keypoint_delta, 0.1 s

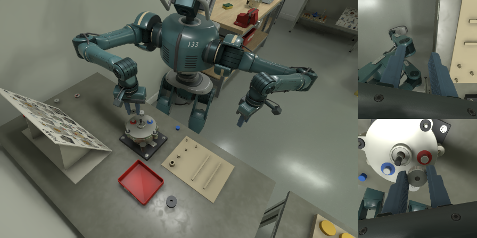R -151 581 506, 0 100 0, -100 0 3, 26. L 309 597 487, 0 100 1, -77 1 -64, 32. Base. Camera 777, 5 77 63, 100 -6 0

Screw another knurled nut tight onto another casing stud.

R555500465473500507526500494 L500499500 B500500500
